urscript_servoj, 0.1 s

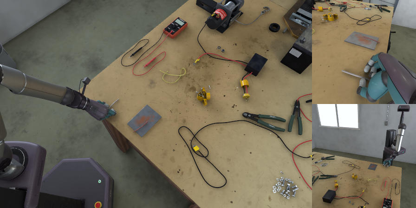R joints 32 35 -9 122 85 -34 12, 333 -380 0, 38 -35 -86, -67 -74 1, 9, tips 18 30 106, 18 64 108, 6 43 74, -10 40 66, -21 39 59. Torso joints 706. Camera -154 -597 1036, 44 -1 -90, -4 -100 -1
servoj([0.5525, 0.6039, -0.1564, 2.1302, 1.4790, -0.6017, 0.2140])
rq_move(231)
set_thumb([0.018, 0.030, 0.106])
set_index([0.018, 0.064, 0.108])
set_middle([0.006, 0.043, 0.074])
set_ring([-0.010, 0.040, 0.066])
set_little([-0.021, 0.039, 0.059])
set_torso([0.706])

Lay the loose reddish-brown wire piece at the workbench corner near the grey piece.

servoj([0.5511, 0.5809, -0.1560, 2.1362, 1.5014, -0.6059, 0.1960])
set_thumb([0.018, 0.030, 0.107])
set_index([0.017, 0.065, 0.108])
set_little([-0.021, 0.039, 0.060])
